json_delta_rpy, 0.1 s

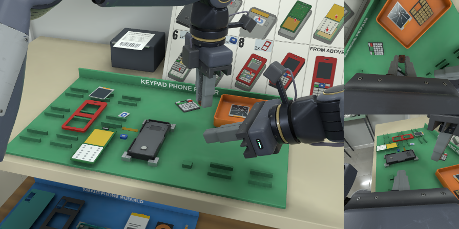R 493 107 60, -21 86 -46, 97 24 0, 0. L 580 188 70, 0 0 -100, -47 -88 0, 15. Camera -16 -212 468, 66 53 -52, 64 -77 2

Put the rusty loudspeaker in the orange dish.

{"right": {"grip": 0.01}, "left": {"position": {"x": 7.4, "y": -6.3, "z": -2.0}, "rotation": {"roll": 0.0, "pitch": -0.1, "yaw": 3.6}, "grip": 0.11}}
